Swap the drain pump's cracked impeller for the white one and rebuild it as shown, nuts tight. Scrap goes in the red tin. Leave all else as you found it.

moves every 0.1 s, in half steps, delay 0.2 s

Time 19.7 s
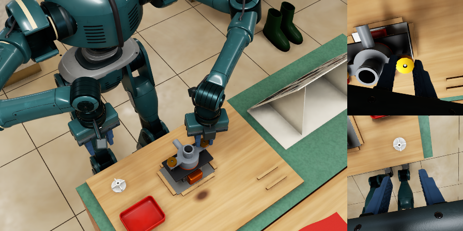C554 R446722388498600500419498441044e373684385 L515745407501600498597499523027e542678475

L498498499500388500490
L498498499500386500500
L498498499500386500500e496486499
L498498499500388500500
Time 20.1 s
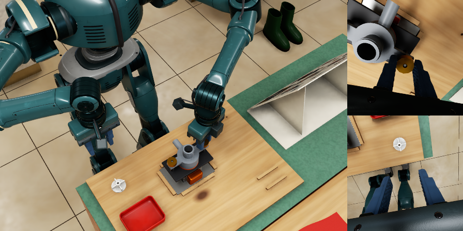C554 R446722388498600500419498441044e373684385 L515745407502600500552499585027e542677475

L498500499500388500500
L500500500500388500500
L500500500500388500500
L500500500500388500500e493480497
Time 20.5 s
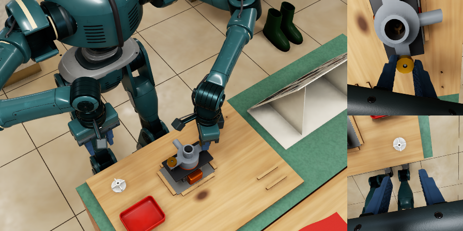C554 R446722388498600500419498441044e373683385 L515745406502600501462499592027e541674475

L500500500500386500500
L498498499500386500500
L498498499500388500500
L498498499500388500500
